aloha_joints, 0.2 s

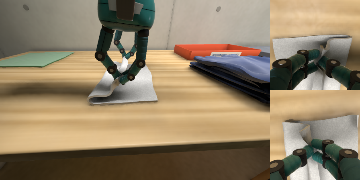R joints 110 28 -72 64 -92 83 -32, 597 31 60, 5 11 -99, 1 -99 -11, 0, tips 0 -10 146, 12 2 147, -12 2 147. L joints 111 40 -78 114 89 -92 8, 395 26 60, 3 11 -99, 0 99 11, 0, tips 0 13 144, 12 0 146, -12 -1 145. Torso joints 403. Base. Head 0 32. Camera 188 0 151, 85 0 -53, 0 -100 0
[1.929, 0.706, -1.360, 1.993, 1.557, -1.608, 0.135, 0.00, 0.000, 0.013, 0.144, 0.012, 0.000, 0.146, -0.012, -0.001, 0.145, 1.911, 0.495, -1.263, 1.110, -1.600, 1.447, -0.555, 0.00, 0.000, -0.010, 0.146, 0.012, 0.002, 0.147, -0.012, 0.002, 0.147, 0.403, 0.000, 0.000, 0.000, 0.001, 0.559]

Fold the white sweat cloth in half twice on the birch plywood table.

[1.927, 0.698, -1.359, 1.987, 1.553, -1.602, 0.136, 0.00, 0.000, -0.014, 0.128, 0.012, 0.022, 0.132, -0.012, 0.020, 0.133, 1.910, 0.505, -1.264, 1.120, -1.600, 1.450, -0.555, 0.00, 0.000, 0.021, 0.125, 0.012, -0.024, 0.131, -0.012, -0.024, 0.131, 0.403, 0.000, 0.000, 0.000, 0.001, 0.559]
